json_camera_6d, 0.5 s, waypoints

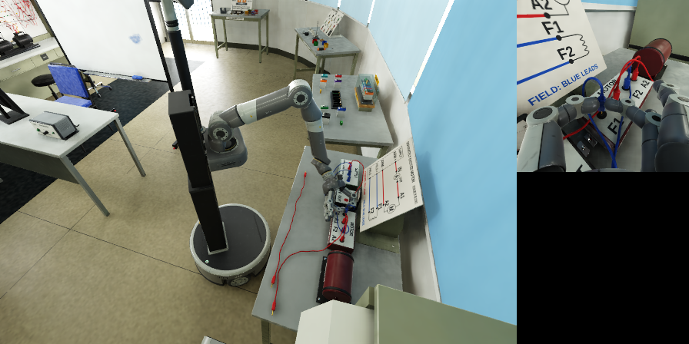R 421 181 1182, 34 85 -41, -94 28 -20, 7, tips 0 -18 157, 30 94 176, 0 12 161, -30 94 177. Base. Camera 1062, -3 -71 -70
{"arm": {"position": [0.421, 0.181, 1.182], "rotation": [0.052, -0.452, -0.890, -0.941, 0.277, -0.196], "gripper": 0.007, "thumb": [0.000, -0.018, 0.157], "index": [0.030, 0.094, 0.176], "middle": [0.000, 0.012, 0.161], "ring": [-0.030, 0.094, 0.177]}, "base": [0.000, 0.000, 0.000]}

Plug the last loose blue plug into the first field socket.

{"arm": {"position": [0.422, 0.187, 1.188], "rotation": [0.053, -0.450, -0.891, -0.939, 0.280, -0.198], "gripper": 0.000, "thumb": [0.000, -0.011, 0.154], "index": [0.030, 0.094, 0.176], "middle": [0.000, 0.001, 0.154], "ring": [-0.030, 0.094, 0.177]}, "base": [0.000, 0.000, 0.000]}
